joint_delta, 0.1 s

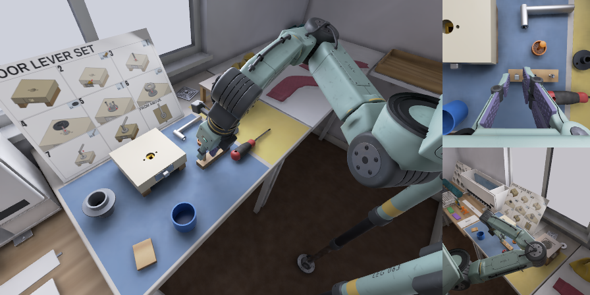R joints 39 102 -77 137 87 -93 -81, 578 166 65, 35 0 -94, 0 -100 0, 24. Torso joints 567. Base. Camera 302 421 504, 44 -50 -75, -72 -69 4

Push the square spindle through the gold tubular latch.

R500500500500500500500476 B500500500
